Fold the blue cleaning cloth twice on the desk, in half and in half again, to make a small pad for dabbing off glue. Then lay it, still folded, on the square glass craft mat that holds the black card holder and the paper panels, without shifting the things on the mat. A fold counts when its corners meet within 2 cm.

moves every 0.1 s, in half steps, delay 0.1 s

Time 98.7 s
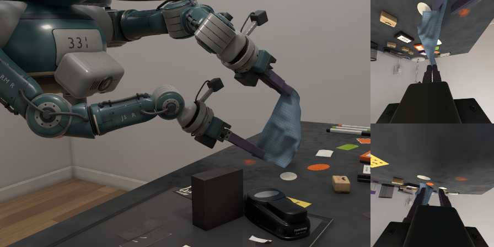C511 R537561464579553529466500594034e435532437 L553528464567553552439500579002e499487485

R500500500
hold
hold
hold
hold
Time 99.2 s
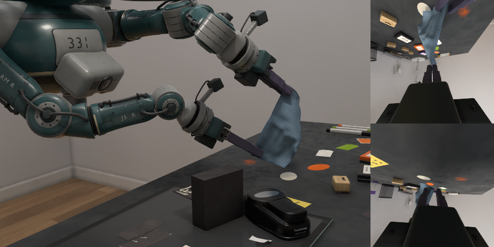C511 R537561464579553529466500594016e435532437 L553528464567553552439500579002e499487485

hold
hold
hold
hold
hold
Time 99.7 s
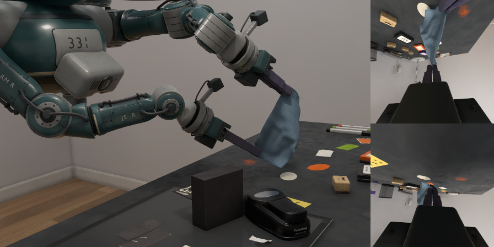C511 R537561464579553529466500594002e435532437 L553528464567553552439500579002e499487485

hold
hold
hold
hold
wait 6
R497500497498496501500 L503504501495500502500
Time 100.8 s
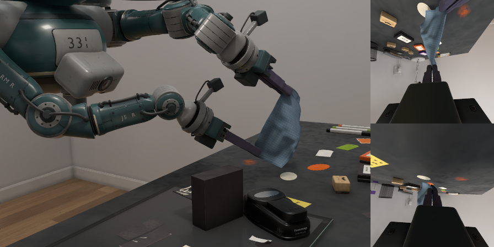C511 R537561464579553529466500594002e435532437 L553528464567553552439500579002e499487485

R491498495496494500500 L506506504488500508500
R490496491491490500500 L507510506483500510500
R486496489489490500500 L508512508477500512500
R485496485487488501500 L509516509475498513500
R484496483487486501500 L509518511472498515500
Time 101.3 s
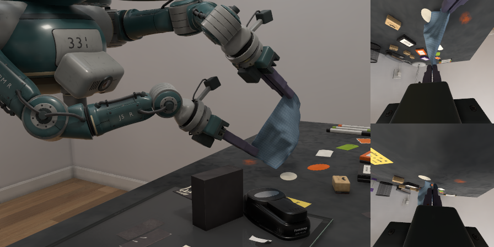C511 R535560462578555530460506591002e434532434 L554530465563564545438506578002e502485490

R485494481486484502500 L506520513471500517500
R488492477486484502500 L505522515467500519500
R489490476486484502500 L502524519467500519500
R490490474484482503500 L500526520464498518500
R492488473484482503500 L496526519462498519500
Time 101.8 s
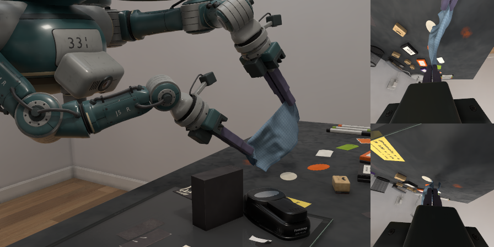C511 R532558457572560533448516584002e434531428 L556535469552582525436517575002e508485505

R496488471483482501500 L494526520463498521500
R500488471483482501500 L490528522463500521500
R503488472483482501500 L487530521465500520500
R505486476484484503500 L486528517465500520500
R505486478484484503500 L485528515467498519500
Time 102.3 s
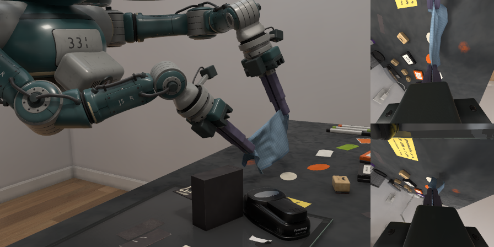C511 R531555450567566535437526573002e437526422 L554541473539592501432528568002e511488524

R502486484486484502500 L489526509469498518500
R495488489486486502500 L495524504471500517500
R494490492487488501500 L500522500473500514500
R495492494487488501500 L501520502475498513500
R496492495489490500500 L499518503479498512500
